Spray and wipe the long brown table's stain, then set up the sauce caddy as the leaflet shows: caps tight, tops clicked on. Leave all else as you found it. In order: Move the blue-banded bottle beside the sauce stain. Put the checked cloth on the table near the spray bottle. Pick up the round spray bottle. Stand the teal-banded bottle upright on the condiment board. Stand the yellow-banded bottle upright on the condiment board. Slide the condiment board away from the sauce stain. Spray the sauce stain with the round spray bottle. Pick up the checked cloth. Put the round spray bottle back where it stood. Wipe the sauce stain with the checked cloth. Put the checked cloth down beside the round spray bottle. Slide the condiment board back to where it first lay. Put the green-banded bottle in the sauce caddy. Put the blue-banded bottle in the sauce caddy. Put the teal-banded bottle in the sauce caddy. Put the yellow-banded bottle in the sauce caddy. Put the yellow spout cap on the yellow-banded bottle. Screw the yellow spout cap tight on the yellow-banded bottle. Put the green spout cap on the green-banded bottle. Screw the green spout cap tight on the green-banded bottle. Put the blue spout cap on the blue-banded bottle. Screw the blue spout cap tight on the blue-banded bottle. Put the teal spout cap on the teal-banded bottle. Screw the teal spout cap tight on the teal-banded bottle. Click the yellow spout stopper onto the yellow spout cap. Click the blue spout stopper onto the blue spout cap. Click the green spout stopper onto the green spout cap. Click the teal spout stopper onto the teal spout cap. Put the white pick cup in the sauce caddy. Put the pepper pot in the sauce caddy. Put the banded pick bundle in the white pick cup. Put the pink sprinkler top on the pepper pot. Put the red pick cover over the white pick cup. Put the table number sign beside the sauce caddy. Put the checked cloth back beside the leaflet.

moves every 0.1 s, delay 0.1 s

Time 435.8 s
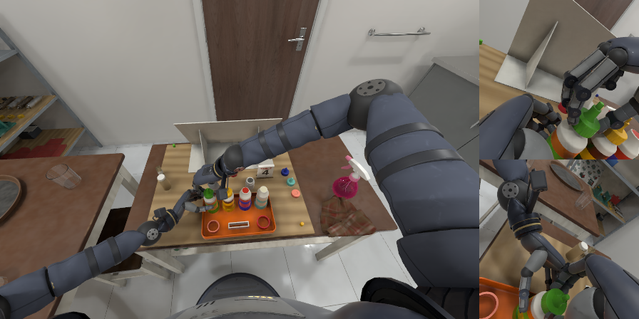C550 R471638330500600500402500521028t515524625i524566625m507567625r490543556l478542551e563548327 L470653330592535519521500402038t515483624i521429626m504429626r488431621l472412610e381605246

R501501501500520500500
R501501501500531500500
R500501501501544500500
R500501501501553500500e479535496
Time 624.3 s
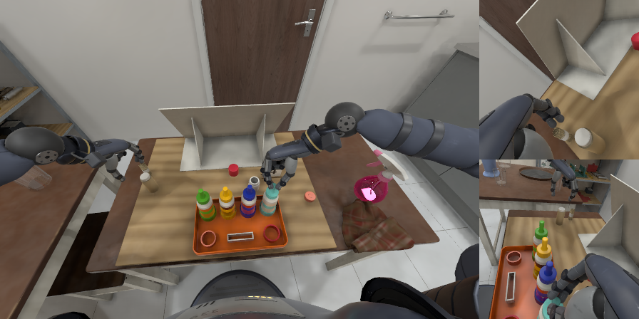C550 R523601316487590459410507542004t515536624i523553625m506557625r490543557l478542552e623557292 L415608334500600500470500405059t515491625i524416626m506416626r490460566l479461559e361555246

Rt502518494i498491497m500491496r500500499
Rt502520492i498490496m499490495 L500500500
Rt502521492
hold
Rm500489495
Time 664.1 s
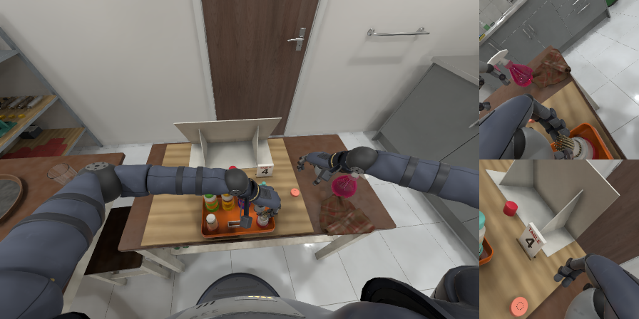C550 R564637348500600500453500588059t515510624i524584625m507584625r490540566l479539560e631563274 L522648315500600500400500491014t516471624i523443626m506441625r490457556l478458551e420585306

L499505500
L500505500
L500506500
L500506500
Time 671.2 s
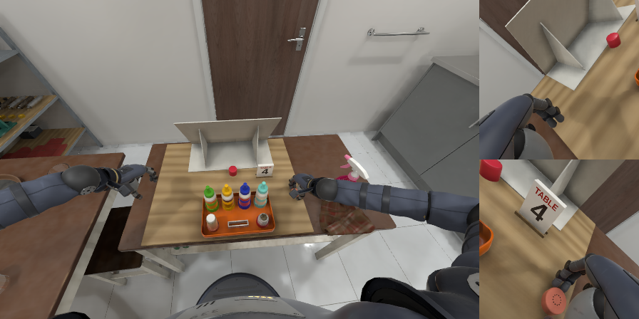C550 R560668347500600500481500598039t515519624i524573626m507574625r490540566l479539560e623581282 L415637335500600500470500405059t515490625i524416625m507416626r490460566l478461560e363562250

Rt500504500i500494500m500495500
Rt500499500i500497500m500495500
Rt500504499m500499499
Rt501513497i499495498m499496498r500500498l500500498
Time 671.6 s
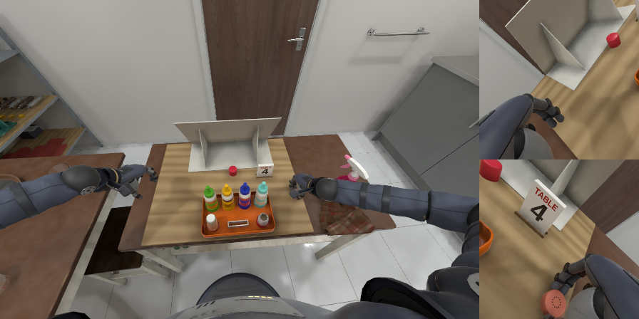C550 R560668347500600500481500598033t515520625i524567626m507569625r490540566l479539560e623581282 L415637335500600500470500405059t515490625i524416625m507416626r490460566l478461560e363562250

Rt502522495i498491497m499494497r500500497
Rt502522494i498489497m499491497l500500497
Rr500500497
Ri499488497m500490497r500500497l501501498
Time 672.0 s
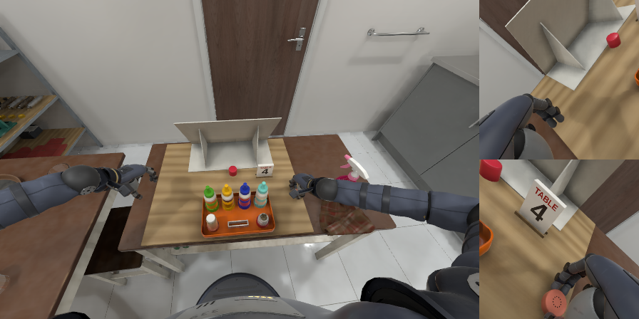C550 R560668347500600500481500598030t515523624i524567625m506568625r490540564l479539557e623581282 L415637334500600500470500405059t515490625i524416625m507416626r490460566l478461560e363562250

Rt501520495r500500497l501501498
R500497500r500500497l500501498
R500481500
R500464498r500501497l500500498
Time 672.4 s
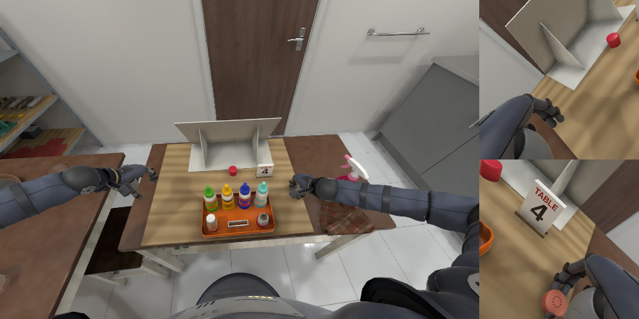C550 R560668347500600500481500598029t515523624i525567625m506568625r490540560l479540555e623580282 L415637334500600500470500405059t515490625i524416625m507416626r490460566l478461560e363562250

R501456490500498500500e514473491
R501457479500495500500l500501498
R499463467500492500500r499501498l500501498
R494470459499489500500
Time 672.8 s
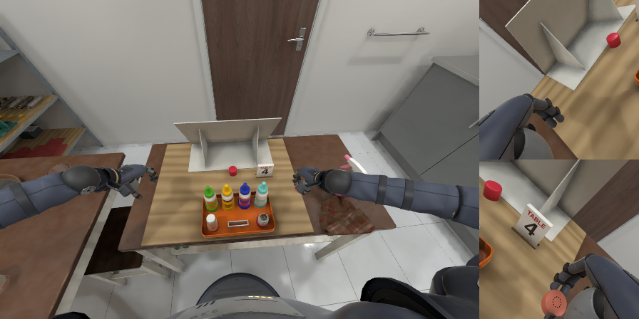C550 R560651343500600500478500598029t515523624i525566625m506568625r490541557l479541552e628571278 L415638334500600500470500405059t515490625i524416625m507416626r490460566l478461560e363562250

R479477462499487500500
R463482470500487500500r500502499
R451488480500488500500
R446492487499488500500
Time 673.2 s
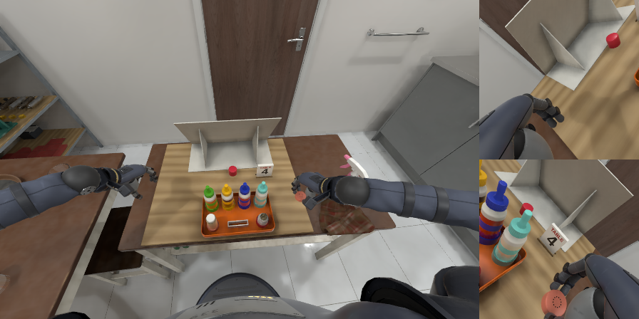C550 R552640328500600501461499592029t515523624i525566625m506568625r490542556l478542551e631566273 L415637335500600500470500405059t515490625i524416625m507416626r490460566l478461560e362562251

R445494490499489500500e475522539
R446493490500489500500e470519541
R446493490500489500500
R446493489500489500500
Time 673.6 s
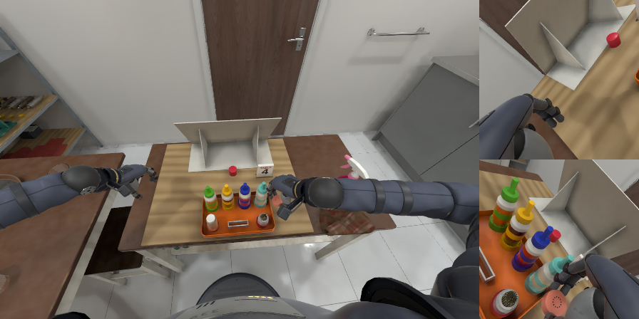C550 R529637322500600500447500584029t515523624i525566625m506568625r490543555l478542551e621575288 L415637334500600500470500405059t515490625i524416625m507416626r490460566l478461560e363562250

R446494489500489500500
R446493490500489500500
R446493490500489501500e451511532
R446493490500490501500e450507530
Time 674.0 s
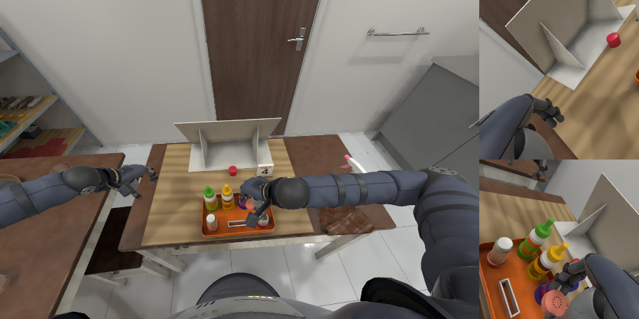C550 R506634317501600500433500575029t515523624i525566625m506568625r490543555l478542551e603584303 L415638334500600500470500405059t515490625i524416625m507416626r490460566l478461560e363562250

R446494490500490500500
R448496489500489500500t503521495i497489497
R457506491500491501500
R469517494500494501500
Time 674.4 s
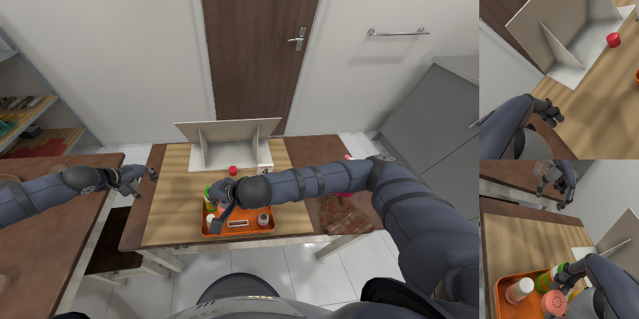C550 R483632313501600500422501563029t515523624i524566625m506568625r490543555l478542551e581587314 L415637334500600500470500405059t515490625i524416625m507416626r490460566l478461560e363562250

R484526497500497500500
R495528499e496511495
R500519499
hold
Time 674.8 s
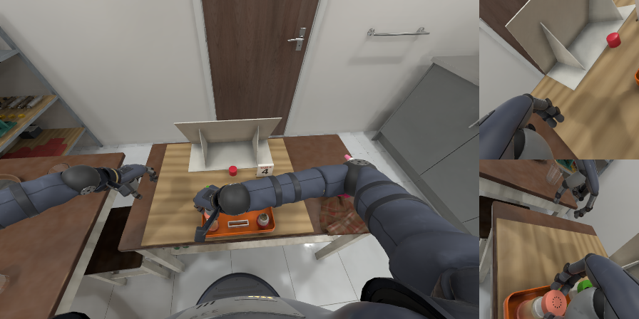C550 R474641311501600500419501559029t516523624i524566625m506568625r490543555l478542551e573592314 L415637335500600500470500405059t515490625i524416625m507416626r490460566l478461560e363562250

R501500500
hold
hold
hold
R500502499
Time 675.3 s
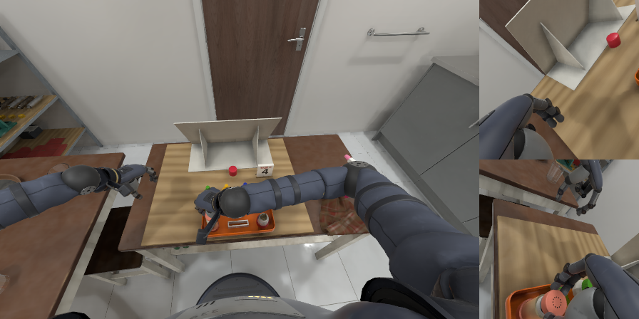C550 R474643311500600500419500559029t516523624i524566625m506568625r490543555l478542551e573593314 L415637334500600500470500405059t515490625i524416625m507416626r490460566l478461560e363562250

R499505499t501521494m501491497
R499508499
R499511499
R500512499
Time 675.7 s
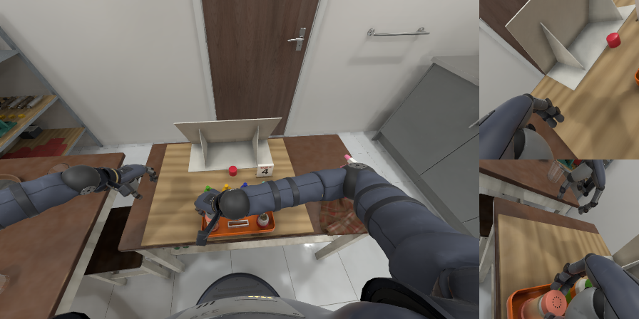C550 R474645311500600500419500559029t515523624i524566625m507568625r490543555l478542551e573594313 L415637335500600500470500405059t515490625i524416625m507416626r490460566l478461560e363562250

R501513499
R501510500
hold
R501503501500500500500
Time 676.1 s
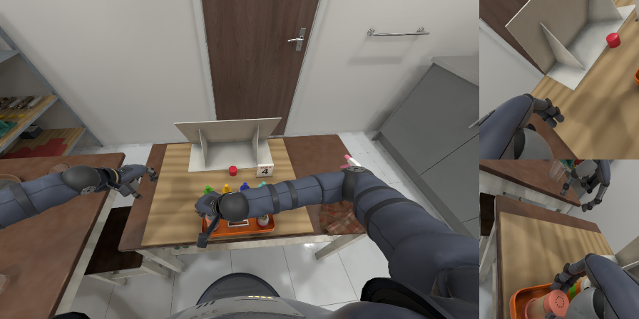C550 R473648311500600500419500559028t514524624i524565625m507569625r490543555l478542551e573595312 L415637335500600500470500405059t515490625i524416625m507416626r490460566l478461560e363562251

hold
Rt503522494i498489497m499488496
R501505500t503524493i498488496
R501507500
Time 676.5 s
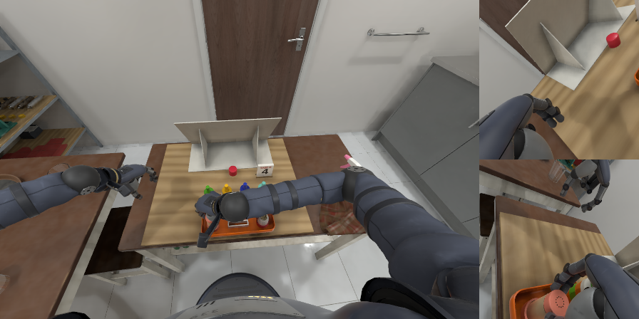C550 R473648311499600500419500558028t515524624i523565625m506569625r490543555l478542551e573596312 L415637335500600500470500405059t515490625i524416625m507416626r490460566l478461560e363562251

Rm500488496
R502506501
hold
hold
R501502501
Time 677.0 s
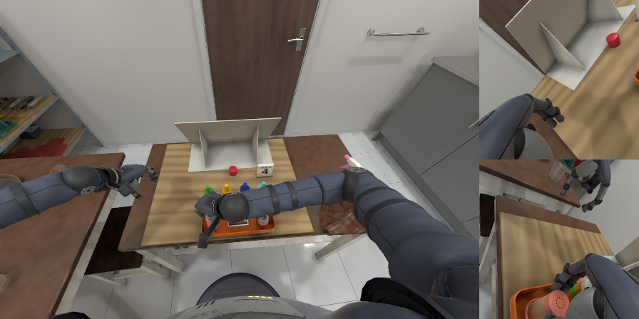C550 R473649311499600500419499558028t515523624i523564624m506567624r490543555l478542551e573596312 L415637335500600500470500405059t515490625i524416625m507416626r490460566l478461560e363562251

R500500500t502520495i499492498m500492498
Rt501507499i500497499m500497499
R500500500t500499500i500501500m500501500
Rt500498500i500502500m500502500
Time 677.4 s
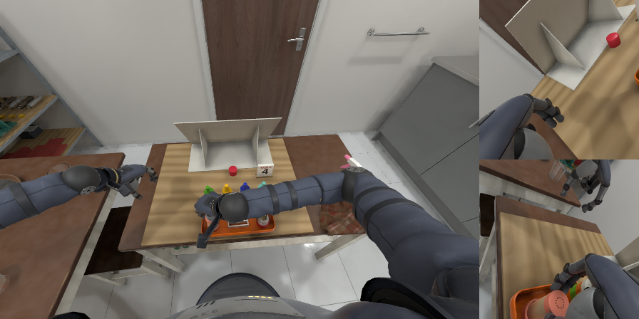C550 R473648311500600500419500558029t515522624i524565625m507568625r490543555l478542551e573596312 L415637334500600500470500405059t515490625i524416625m507416626r490460566l478461560e363562250

Rt500497500i499503500m500503500
Rt500497500i500504500m500504500
R500500500t501492500i500512501m500509500r500498504l500499504
Rl500499503
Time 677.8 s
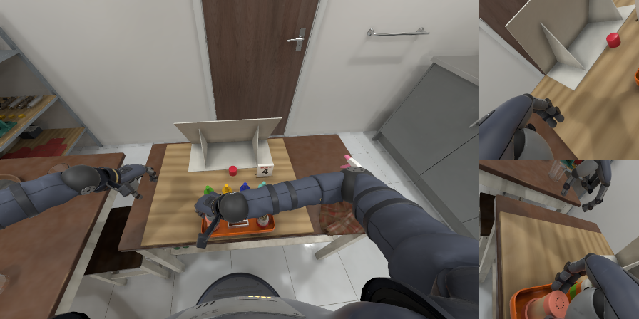C550 R473648311500600500419500559036t514519624i523568624m507571625r490543555l478542551e573596312 L415637334500600500470500405059t515490625i524416625m507416626r490460566l478461560e363562250

Rt500496500i500508501m500506501r500498507l501498506
Ri500503500m500503500r500500504l500499503
Rr500500502l500500503
Rr500500502l500500502
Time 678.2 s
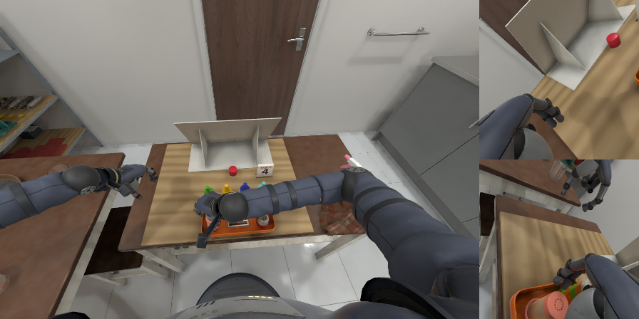C550 R473648311500600500419500559052t515513624i524579626m507580625r490541562l478539557e573596312 L415637335500600500470500405059t515490625i524416625m507416626r490460566l478461560e363562250

Ri500501500
Rr500500502
R500497500r500500502l501500501
R500481500
R500463500r500499501e498481512
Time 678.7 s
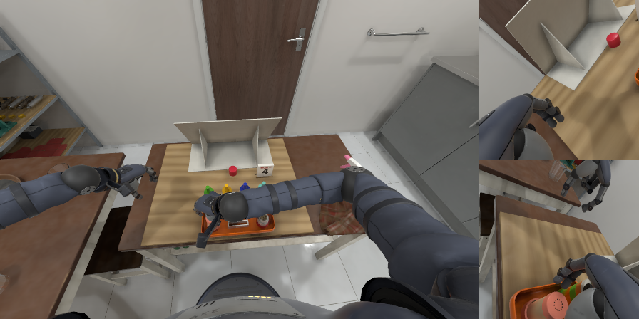C550 R473647311500600500419500559053t515513624i524580626m507580625r490541565l479539559e573596312 L415637334500600500470500405059t515490625i524416625m507416626r490460566l478461560e363562250

R500454500
R500454500
R501454502
R502456507
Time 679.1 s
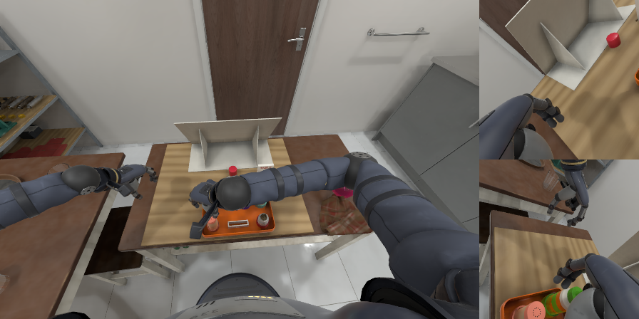C550 R473628311500600500419500559053t515513624i524580626m507581625r490540566l479539559e572588317 L415637335500600500470500405059t515490625i524416625m507416626r490460566l478461560e363562250

R506470522500502500500
R511486538500505500500t500499500i500501500m500501501e515483503
R515501548500506500500
R515510552500506500500i500502500m500501500
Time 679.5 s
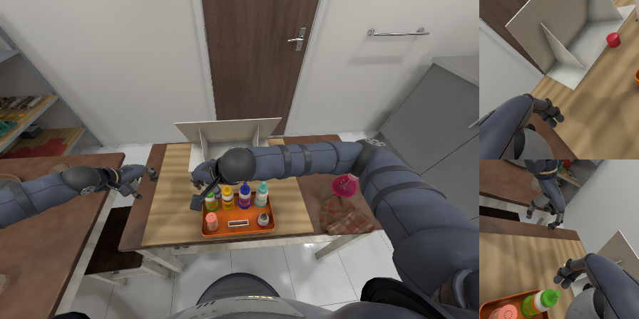C550 R476617323500600500422500562053t515512624i524581626m507581625r490540566l479539559e575579320 L415637335500600500470500405059t515490625i524416625m507416626r490460566l478461560e363562250

R515515552500506500500i500501500
R515515552500506500500t500499500i500501500m500501500
R515514552500506500500i500501500e507498498
R515514552500506500500t500498500m500502500e503497500
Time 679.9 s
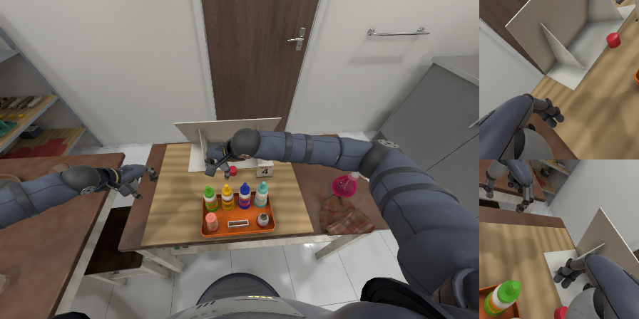C550 R482623345500600499427501569055t515512624i524582626m507582625r490540566l479539559e580579318 L415637335500600500470500405059t515490625i524416625m507416626r490460566l478461560e363562250

R515514551501506500500i500501500e500500500
R514516550501506500500i500501500e496502501
R513521544501506500500e494505500
R511528536501505500500e492509499
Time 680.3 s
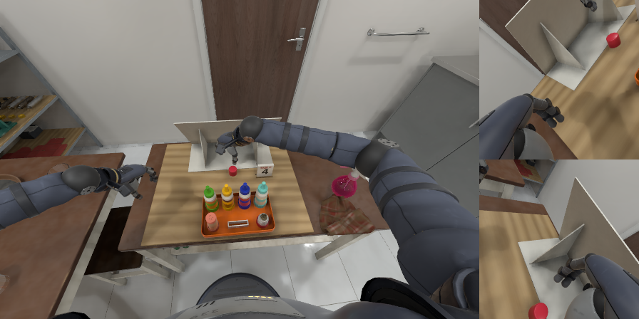C550 R488629364500600499433501574058t514510624i524583626m507584625r490540566l479539559e580578318 L415637334500600500470500405059t515490625i524416625m507416626r490460566l478461560e363562250

R506536522e491514497
R502540509e491518495
R501542502e492519494
R500539500e492518494
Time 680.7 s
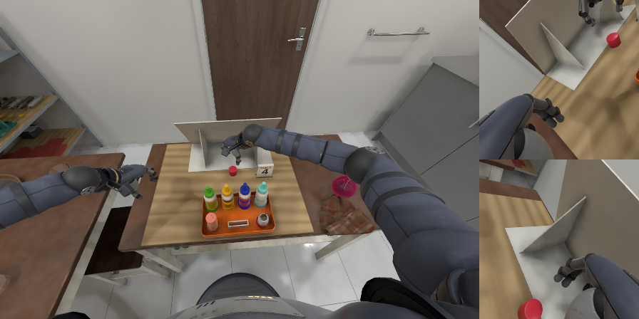C550 R491646375500600500436501577058t514510624i524583626m507584625r490540566l479539559e576584317 L415638334500600500470500405059t515490625i524416625m507416626r490460566l478461560e363562250

R500525499e495511496
hold
hold
hold
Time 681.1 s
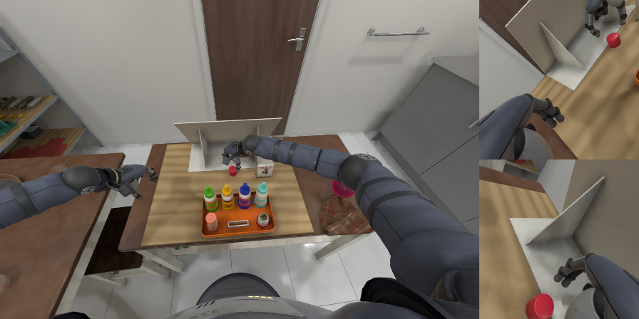C550 R491654375500600500436500577058t514510624i524583626m507584625r490540566l479539559e574588316 L415638334500600500470500405059t515490625i524416625m507416626r490460566l478461560e363562250

R501511500500501500500
R501523501
R501528500
R500523500
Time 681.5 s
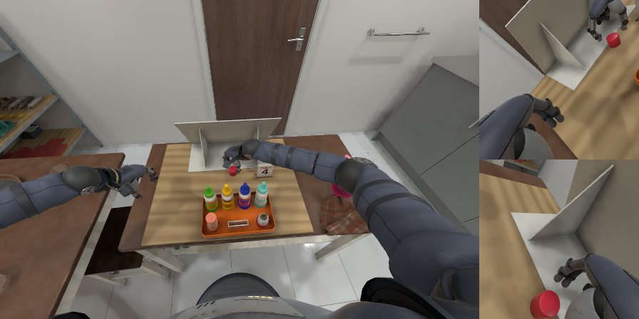C550 R491661375500600500437500577058t514510624i524583626m507584625r490540566l479539559e573590315 L415638334500600500470500405059t515490625i524416625m507416626r490460566l478461560e363562250

R500514499
hold
hold
R500500500t500504500i500496500m500496500
Rt500505500i500495500m500495500
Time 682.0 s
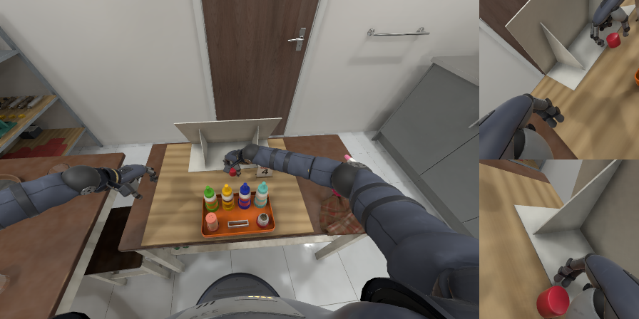C550 R491666375500600500437500577058t515510624i524583626m507584625r490540566l479539559e571593314 L415638335500600500470500405059t515490625i524416625m507416626r490460566l478461560e363562250

Ri500495500m500495500
Rt500504500i500495500m500495500
Rt500504500i500495500m500495500
Rt500504500i500495500m500495500
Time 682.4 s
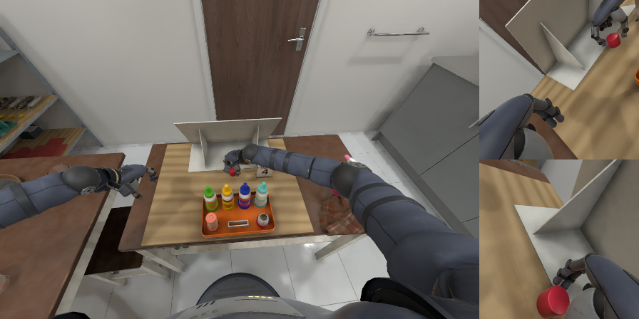C550 R491666375500600500437500577048t515515624i524577626m507578625r490540566l479539559e571593314 L415638334500600500470500405059t515490625i524416625m507416626r490460566l478461560e363562250

Rt500504500i500494500m500495500
Rt500504500i500494500m500495500
Rt500504500i500494500m500495500
Rt501500500i500497500m500495500
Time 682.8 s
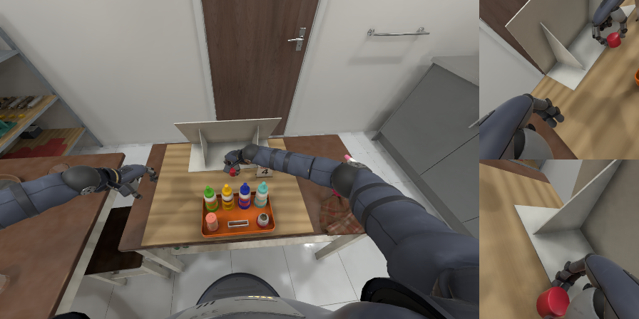C550 R491666375500600500437500577036t515519625i524570626m507571625r490540566l479539559e571593314 L415638334500600500470500405059t515490625i524416625m507416626r490460566l478461560e363562250

Rt501505499m500498499
Rt501514497i499494498m499496498r500500498l500500498
Rt501522495i499491497m499493497r500500497
Rt501523495i499489497m499491497r500500497l501500497
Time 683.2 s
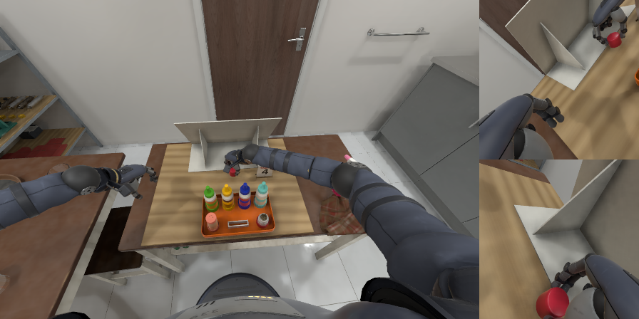C550 R491666375500600500437500577034t515520624i524569626m506570625r490540565l479539559e571593314 L415638335500600500470500405059t515490625i524416625m507416626r490460566l478461560e363562250

Rt502522495i499488497m500490497r500500497
Ri498488497r500500497l501500498
Rr500500497l500500498
Rr500500497l500500498
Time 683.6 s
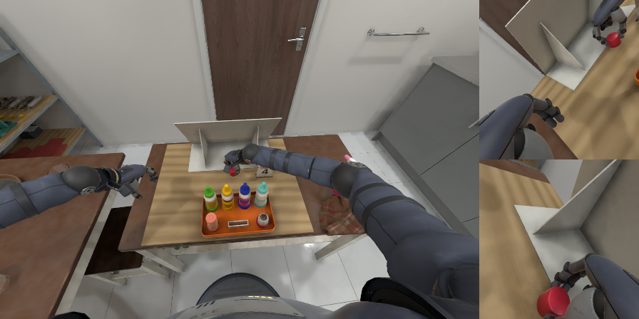C550 R491666375500600500437500577032t515522624i524568625m506569625r490540561l479540556e571593314 L415638334500600500470500405059t515490625i524416625m507416626r490460566l478461560e363562250

hold
Rr500501498l500501498
hold
R501497500
R504482498500498501500r499501498l500501498
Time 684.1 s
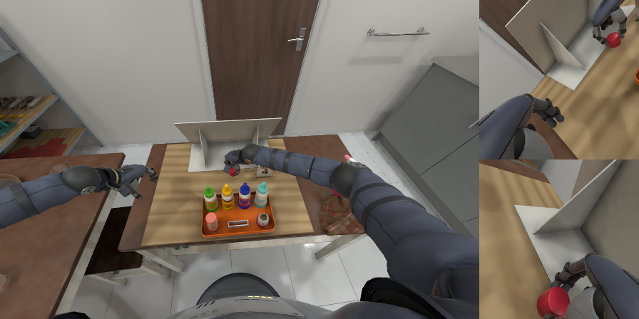C550 R491666375500600500437500577032t515522624i524568625m506569625r491541558l479541553e571593314 L415638334500600500470500405059t515490625i524416625m507416626r490460566l478461560e363562250

R508465495500495501500
R515457491500489500500
R522457486500484500500r500502499e536471502
R525459481499482500500
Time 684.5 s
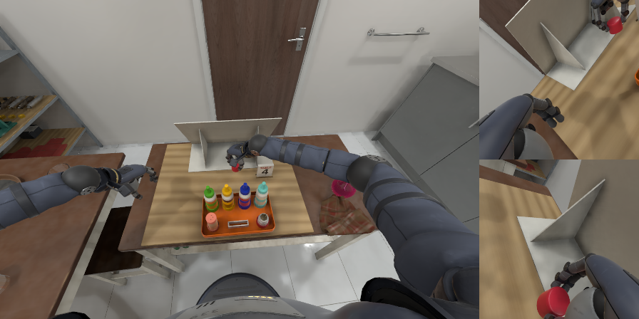C550 R496651372500600501428499570032t515522624i524568625m506569625r490541556l478541551e579588315 L415638334500600500470500405059t515490625i524416625m507416626r490460566l478461560e363562250

R525461477499482500500
R523464472499483500500
R522466466499484500500
R519469461499485500500
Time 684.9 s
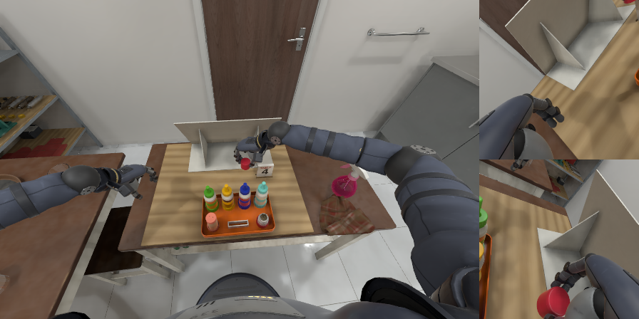C550 R506635361500600500413499550032t515522624i524568625m506569625r490543556l478541551e595577312 L415638334500600500470500405059t515490625i524416625m507416626r490460566l478461560e363562250

R517472458499486500500
R515474456499488500500e528484483
R514476454499489500500e525484483
R513477453499489500500
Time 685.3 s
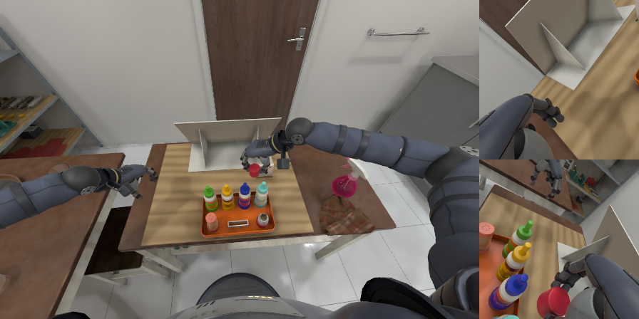C550 R513623344499600501405499533032t515522624i524568625m506569625r490543556l478541551e608570305 L415637334500600500470500405059t515490625i524416625m507416626r490460566l478461560e363562250

R513477453499489500500
R513479453499489500500
R513485455499490499500
R510501465499492500500
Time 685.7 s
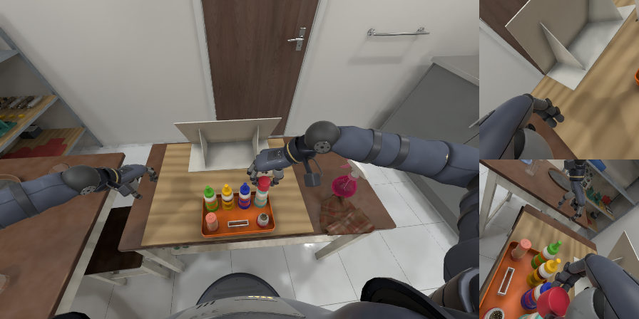C550 R519614324499600500402499517032t515522624i524568625m506569625r490543556l478541551e617565297 L415637335500600500470500405059t515490625i524416625m507416626r490460566l478461560e363562250

R506518476499494500500
R503528488
R501530496
R500531500e498509500
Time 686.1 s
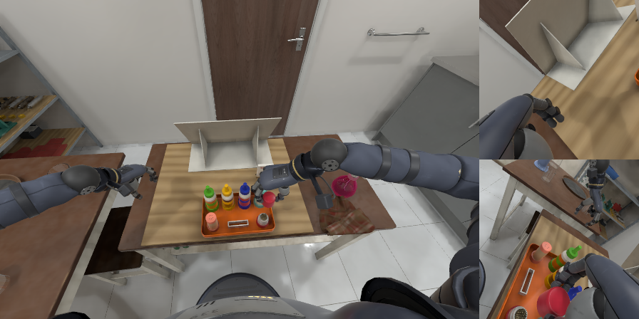C550 R521622315500600500401500511032t515522624i524568625m506569625r490543556l478541551e621567291 L415637335500600500470500405059t515490625i524416625m507416626r490460566l478461560e363562250

R500531500
R500530500
R500530500
R500531499
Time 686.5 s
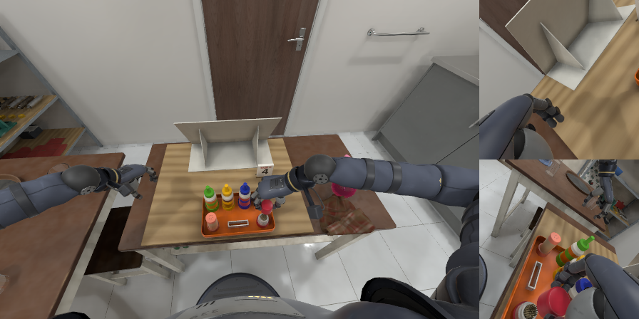C550 R521635315500600499401500511032t515522624i524568625m506569625r490543556l478541551e620571291 L415637335500600500470500405059t515490625i524416625m507416626r490460566l478461560e363562250

R500529499
R500518500
hold
hold
